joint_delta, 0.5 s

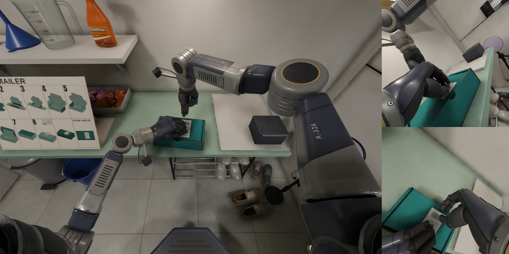R joints -3 99 -106 46 97 -77 55, 590 28 109, -40 4 -92, 91 -10 -40, 12, tips 15 34 124, 24 60 125, 6 61 125, -10 40 66, -21 39 59. L joints 58 25 -70 98 85 -47 -59, 507 34 71, 37 -58 -73, -39 61 -69, 0, tips 15 -44 123, 21 -56 126, 4 -56 125, -12 -57 122, -28 -58 109. Torso joints 452. Base. Head 0 49. Camera 110 1 561, 66 0 -75, 0 -100 0

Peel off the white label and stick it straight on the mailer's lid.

R548549451715385591705524t500488500i500512500m500512500r500500500l500500499 L537541509540515459549526t499528504i500500500m500500500r500500500l500500500 B500500500
